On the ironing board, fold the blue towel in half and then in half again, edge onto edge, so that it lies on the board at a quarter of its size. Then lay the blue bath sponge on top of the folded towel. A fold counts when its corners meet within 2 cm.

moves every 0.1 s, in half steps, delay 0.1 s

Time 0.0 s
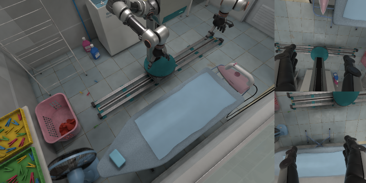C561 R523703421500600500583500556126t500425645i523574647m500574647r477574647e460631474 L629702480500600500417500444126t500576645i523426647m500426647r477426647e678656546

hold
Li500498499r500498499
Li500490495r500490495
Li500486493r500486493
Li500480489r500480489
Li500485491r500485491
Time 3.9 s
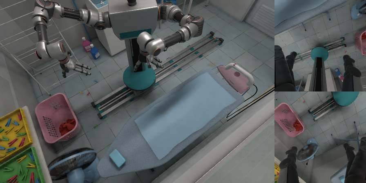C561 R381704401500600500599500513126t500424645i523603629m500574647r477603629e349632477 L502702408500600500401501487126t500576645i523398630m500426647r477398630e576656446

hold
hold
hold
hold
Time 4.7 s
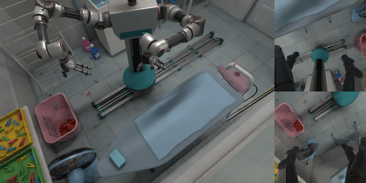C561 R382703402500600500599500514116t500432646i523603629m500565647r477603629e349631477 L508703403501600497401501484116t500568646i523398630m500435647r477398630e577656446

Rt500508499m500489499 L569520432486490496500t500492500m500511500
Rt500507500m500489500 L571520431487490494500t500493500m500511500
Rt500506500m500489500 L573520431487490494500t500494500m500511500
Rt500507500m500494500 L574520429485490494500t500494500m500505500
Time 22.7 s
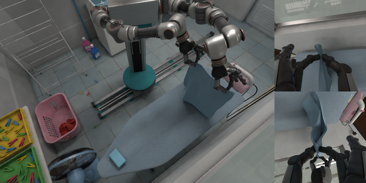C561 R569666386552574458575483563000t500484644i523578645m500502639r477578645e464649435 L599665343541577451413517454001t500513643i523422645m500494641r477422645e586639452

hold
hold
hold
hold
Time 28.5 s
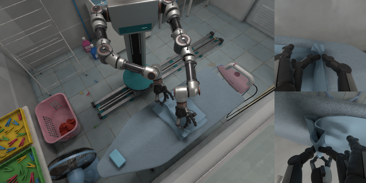C561 R529737359522575438573529562000t500484644i523578645m500501639r477578645e437679421 L558737316512571431415471456001t500512643i523422645m500494641r477422645e561683437

B520459500
B523452500
B524451500
B522455500
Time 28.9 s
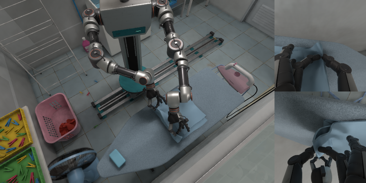C561 R513737349522575438573529562000t500484644i523578645m500501639r477578645e423679411 L542737306512571431415471456001t500512643i523422645m500494641r477422645e546683428

B518464500
B512476500
B504490500
L505498505500500502500
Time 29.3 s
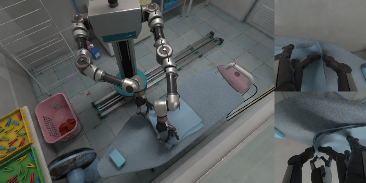C561 R499737338522575438573529562000t500484644i523578645m500501639r477578645e407679400 L528737296512571431415472456001t500512643i523422645m500494641r477422645e530683417

hold
hold
hold
hold
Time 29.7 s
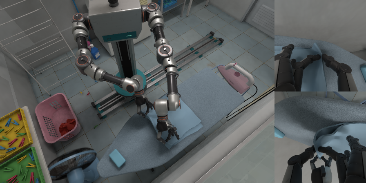C561 R499737339522575438573530562000t500484644i523578645m500501639r477578645e407679400 L528737296512571431415471455001t500512643i523422645m500494641r477422645e531683417

hold
hold
hold
hold
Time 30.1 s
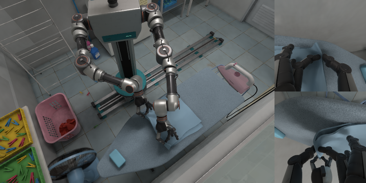C561 R498737338522575438573529562000t500484644i523578645m500501639r477578645e407679400 L527737295512571431415471456001t500512643i523422645m500494641r477422645e531683417

hold
hold
hold
R506490503 L506490503
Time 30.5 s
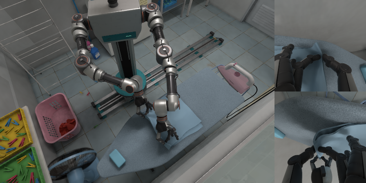C561 R498737338522575438573529562000t500484644i523578645m500501639r477578645e407679400 L527737295512571431415471456001t500512643i523422645m500494641r477422645e531683417

R509480507 L509478505
R517466512 L515466510
R522456515 L522456515500500502500
R526446515498500502500 L526446517
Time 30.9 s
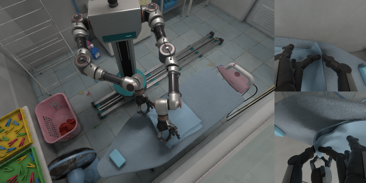C561 R500733340522575438573529562000t500484644i523578645m500501639r477578645e408677401 L529733297512571431415471455001t500512643i523422645m500494641r477422645e536680418

R528444518 L526442517
R524450515 L522450515500500502500
R519462512 L517460510
R509480505 L509480505
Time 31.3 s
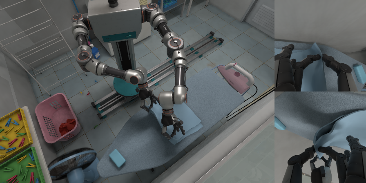C561 R506721343522575437573530561000t500484644i523578645m500501639r477578645e413671402 L535721300511571430416470455001t500512643i523422645m500494641r477422645e547672421

hold
L500500500
hold
hold
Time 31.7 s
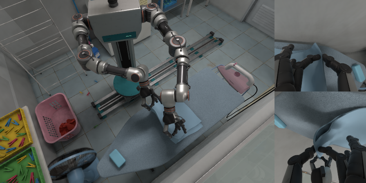C561 R507719344522575437573530561000t500484644i523578645m500501639r477578645e414670402 L536719301511571430416469456001t500512643i523422645m500494641r477422645e549671422

L500500500
hold
R498500500
hold
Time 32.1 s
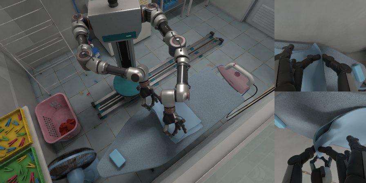C561 R507719344522575437573530561000t500484644i523578645m500501639r477578645e414670402 L536719301511571431416469456001t500512643i523422645m500494641r477422645e549671422

hold
R500498500
hold
B498504500
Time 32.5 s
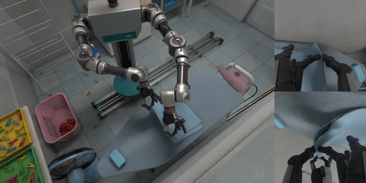C561 R507718344522575437573530561000t500484644i523578645m500501639r477578645e414670402 L536719301511571431416469456001t500512643i523422645m500494641r477422645e549671422

B493515500
B486529500
B480539500
B478544500
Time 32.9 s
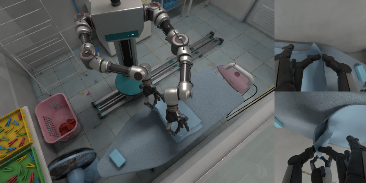C561 R514719348522575438573530562000t500484644i523578645m500501639r477578645e420670406 L543719306511571431416470455001t500512643i523422645m500494641r477422645e555671426

B480543500
B484534499
B490520499
R491502495500500500500
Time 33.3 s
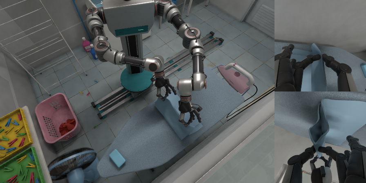C561 R531718360521575437573531561000t500484644i523578645m500501639r477578645e436670417 L560719317510571430416469456001t500512643i523422645m500494641r477422645e572671437

hold
hold
hold
hold
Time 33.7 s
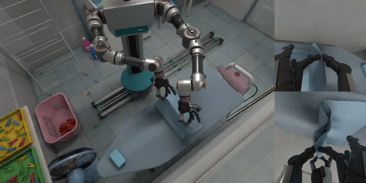C561 R529719359521575437573531561000t500484644i523578645m500501639r477578645e438669418 L559719316511571431416470456001t500512643i523422645m500494641r477422645e573671438

hold
hold
hold
hold
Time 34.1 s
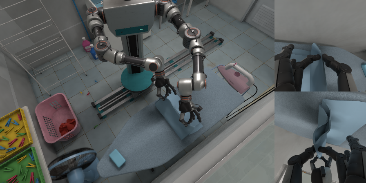C561 R531718360521575437573531561000t500484644i523578645m500501639r477578645e438670418 L560718317511571430416469456001t500512643i523422645m500494641r477422645e573671438

hold
hold
hold
hold
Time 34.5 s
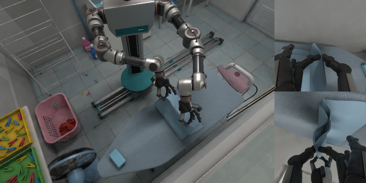C561 R530719360521575437573531561000t500484644i523578645m500501639r477578645e438670418 L560719317511571430416469456001t500512643i523422645m500494641r477422645e573671438

hold
hold
R504516513502498498500 L504510515500500498500
R511534528502498496500 L508522529501500494500
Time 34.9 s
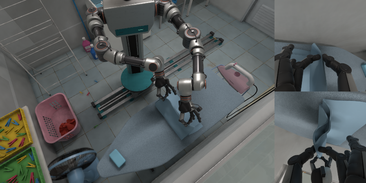C561 R530719360521575437573530561000t500484644i523578645m500501639r477578645e438670418 L559719317511571430416470456001t500512643i523422645m500494641r477422645e573671438

R515548536505498495500 L513532540501500492500
R517556542507496493500 L514540546501498490500
R519562543505496493500 L516546544503498492500
R519562537505498495500 L519550539503500494500
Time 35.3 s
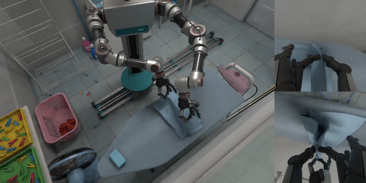C561 R534730369526576441573525564000t500484644i523578645m500501639r477578645e437675418 L562727326516570431414475455001t500512643i523422645m500494641r477422645e582670442

R521556527 L520550529
R520548517 L520544519
R515534510500498500500 L513534510
R507520505 L507520505
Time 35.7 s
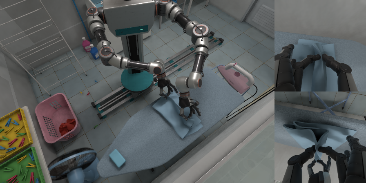C561 R538741374528577442573522565000t500484644i523578645m500501639r477578645e440682419 L566736332517570431414477455001t500512643i523422645m500494641r477422645e588672445

R502514502 L502506502
R500514502
R500512502 L500500500
R500508500 L500500498
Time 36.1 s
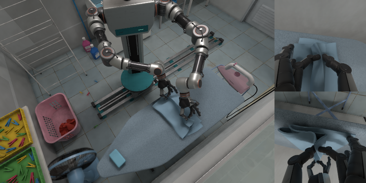C561 R539745374529577442572522565000t500484644i523578645m500501639r477578645e441685420 L567738332517571431414477455001t500512643i523422645m500494641r477422645e589673445

R501506492 L501502492
R502506482 L502502484
R503506474 L501502476
R502506470 L504502472
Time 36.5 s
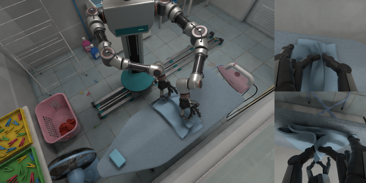C561 R539745373529577443572522566000t500484644i523580644m500501639r477578645e442685420 L567738331517571431414477455001t500512643i523422645m500494641r477422645e587674445

R502504468i500496502 L502502470
R500504468 L504500470
R500504472 L503500476
R501502476 L502502482
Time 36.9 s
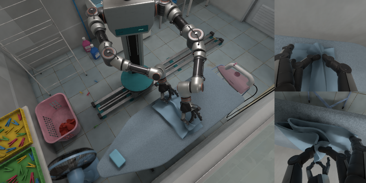C561 R540746367529577444572521566000t500484644i523584642m500501639r477578645e443686421 L568738324517571432414477455001t500512643i523422645m500494641r477422645e581677441

R502490486 L502502488
R501478494
R500472498
R500472502
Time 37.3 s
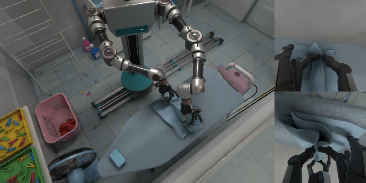C561 R540743364529577443572522566000t500484644i523579645m500501639r477578645e444685421 L568739322517571432414477455001t500512643i523422645m500494641r477422645e579678440

R500482502
hold
hold
hold
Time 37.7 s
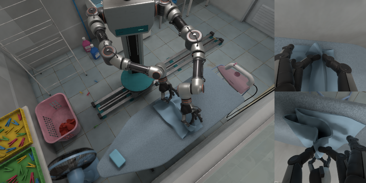C561 R540739365528577443572522566000t500484644i523578645m500501639r477578645e444683421 L568739322517571431414477455001t500512643i523422645m500494641r477422645e579678440

hold
hold
L498500498
L496500498
Lm500532479
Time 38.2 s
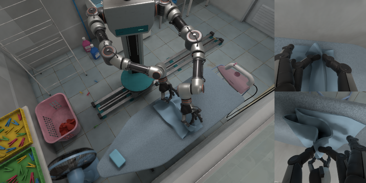C561 R540739365528577442572522566000t500484644i523578645m500501639r477578645e444683421 L568739322517571431414477455001t500512643i523422645m500494641r477422645e579678440

hold
hold
R493498509502502500500 L494494515502500500500
R488500517 L490490531
R485508520 L489496537502500500500
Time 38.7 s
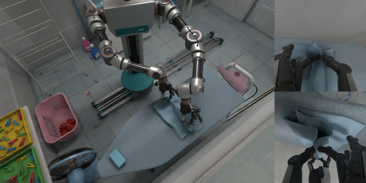C561 R539739365528577443572522565000t500484644i523578645m500501639r477578645e443683421 L567738323517571432414477455001t500512643i523422645m500494641r477422645e580677441

R485516520 L487508535
R490518515502500502500 L491510525
R495514505 L494508513
R498514502 L499506506
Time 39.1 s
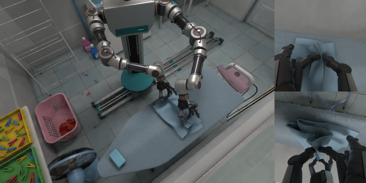C561 R536742369527577443573522565000t500484644i523578645m500501639r477578645e440684419 L565739330517572432414478454001t500512643i523422645m500494641r477422645e586674444

R498516502 L500502502
R500514502
R500510500 L498500500
R496508498 L498500498
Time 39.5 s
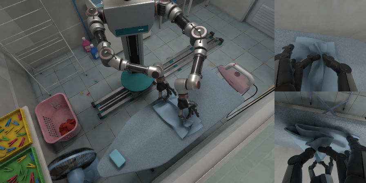C561 R536745370527578443573522565000t500484644i523578645m500501639r477578645e440685420 L565739331517572433414478454001t500512643i523422645m500494641r477422645e586674444

R491506493 L496502498
R487506490 L495502495
R485504490 L493500495
R485504490 L493500495
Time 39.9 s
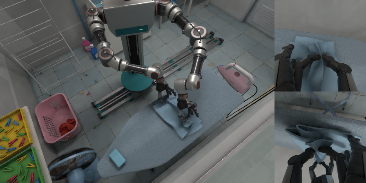C561 R535745369528578444573521565000t500484644i523581643m500501639r477578645e438686419 L564739331517572433414478454001t500512643i523422645m500494641r477422645e585674443

R485504488 L495500495
R488504486 L495500495
R490504485e500492498 L495500495
R494504483 L495502495
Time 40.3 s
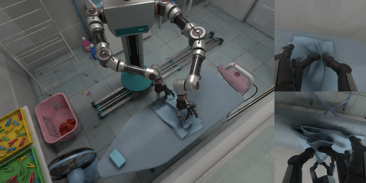C561 R533745367528578444573521565000t500484644i523583642m500501639r477578645e436686419 L563739330517572433414478454001t500512643i523422645m500494641r477422645e584675443

R498502482
R504504482
R507504481 L500500498
R506502483
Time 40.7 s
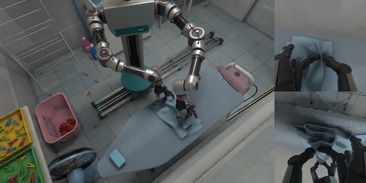C561 R532745364528578444572521566000t500484644i523584642m500501639r477578645e437685419 L562739329517572433414478454001t500512643i523422645m500494641r477422645e583675442

R508502483
hold
hold
hold
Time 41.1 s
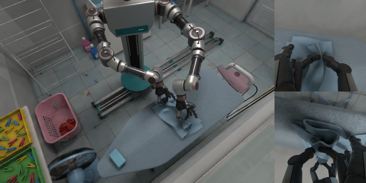C561 R533745362528578444572521566000t500484644i523582643m500501639r477578645e439685419 L562739329517572433414478454001t500512643i523422645m500494641r477422645e583675442

hold
hold
L500504498
hold
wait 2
